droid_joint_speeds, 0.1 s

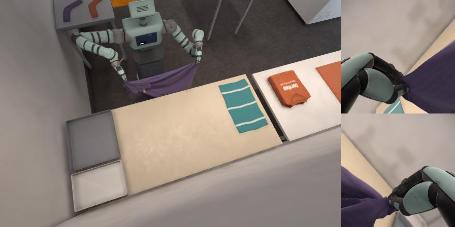R joints 127 105 -106 137 -140 54 -125, 479 -265 331, 42 7 -90, 89 15 43, 0, tips 15 39 102, 18 44 105, 6 43 104. L joints 47 37 27 127 98 -138 61, 491 326 342, 42 -7 -91, -89 16 -42, 0, tips 16 -36 103, 19 -48 106, 7 -45 105. Torso joints 228. Base. Camera 1217 -166 1430, -32 13 -94, 31 95 3

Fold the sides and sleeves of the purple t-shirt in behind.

[0.00, 0.01, 0.00, 0.01, 0.00, 0.00, 0.00, 1.00, 0.000, 0.000, 0.000, 0.000, 0.000, 0.000, 0.000, 0.000, 0.000, 0.00, 0.01, 0.00, 0.01, 0.01, 0.00, 0.01, 1.00, 0.000, 0.000, 0.000, 0.000, 0.000, 0.000, 0.000, 0.000, 0.000, 0.000, 0.000, 0.000, 0.00]
